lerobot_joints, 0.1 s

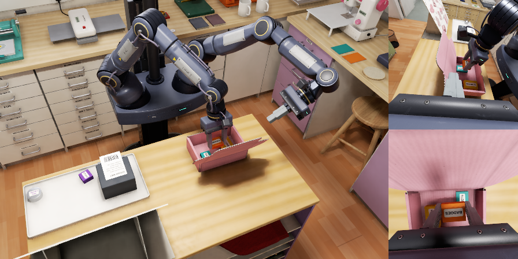R joints -51 52 -22 83 -8 50 39, 498 73 106, 21 -1 -98, 1 -100 1, 49. L joints 22 46 17 47 22 98 -96, 579 231 251, -8 -82 -57, -100 3 8, 0. Torso joints 506. Base. Camera 1211 -355 1051, -62 29 -73, 40 92 2
{"right_j1.pos": -51.3, "right_j2.pos": 51.7, "right_j3.pos": -22.5, "right_j4.pos": 83.0, "right_j5.pos": -8.0, "right_j6.pos": 49.6, "right_j7.pos": 39.1, "right_grip.pos": 44, "left_j1.pos": 21.8, "left_j2.pos": 46.0, "left_j3.pos": 17.0, "left_j4.pos": 46.9, "left_j5.pos": 21.8, "left_j6.pos": 98.3, "left_j7.pos": -96.0, "left_grip.pos": 0, "t1.pos": 505.7, "forward.pos": 0.0, "left.pos": 0.0, "turn_left.pos": 0.0}

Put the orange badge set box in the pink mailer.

{"right_j1.pos": -52.6, "right_j2.pos": 59.0, "right_j3.pos": -21.6, "right_j4.pos": 72.5, "right_j5.pos": -6.5, "right_j6.pos": 53.8, "right_j7.pos": 43.1, "right_grip.pos": 35, "left_j1.pos": 21.8, "left_j2.pos": 46.0, "left_j3.pos": 17.0, "left_j4.pos": 46.9, "left_j5.pos": 21.8, "left_j6.pos": 98.3, "left_j7.pos": -96.0, "left_grip.pos": 0, "t1.pos": 505.7, "forward.pos": 0.0, "left.pos": 0.0, "turn_left.pos": 0.0}
